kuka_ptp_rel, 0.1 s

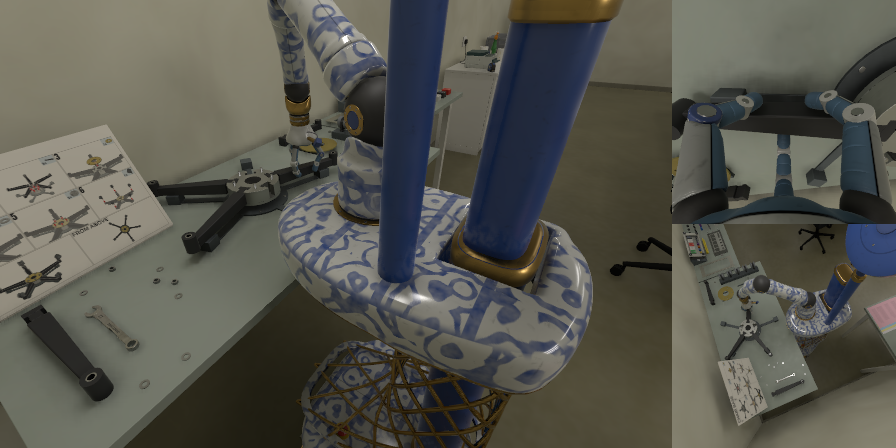R joints 18 49 -19 100 27 34 -97, 472 -261 837, 3 -1 -100, 72 69 2, 56, tips 0 -36 146, 31 18 146, -31 18 147. Torso joints 576. Base. Camera -207 488 1296, 49 -66 -56, -82 -58 -3

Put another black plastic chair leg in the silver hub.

PTP_REL {A1 -0.92, A2 -1.58, A3 -0.64, A4 0.65, A5 -0.35, A6 1.18, A7 1.38}
